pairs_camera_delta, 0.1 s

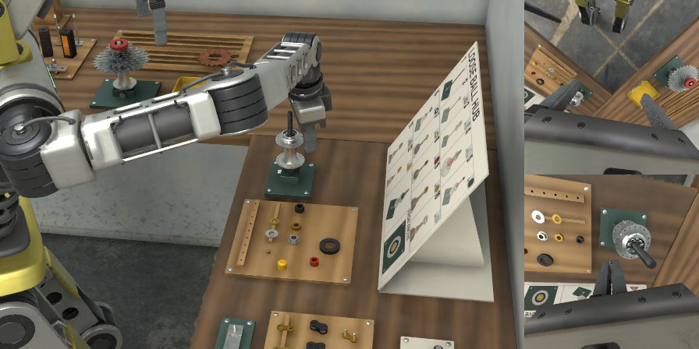R 90 -59 1645, 11 75 65, -19 -63 75, 5. L -201 -274 1589, 3 80 60, -37 -55 75, 110. Base. Camera 1046, -3 -80 -60

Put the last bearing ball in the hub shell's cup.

R: position x=+3 y=-29 z=+8 rotation rx=-3.0 ry=+4.3 rz=+8.5 grip=+1 | L: position x=+0 y=+0 z=+0 rotation rx=-0.1 ry=+0.0 rz=+0.0 | base forward=+0 left=+0 turn_left=+0.0
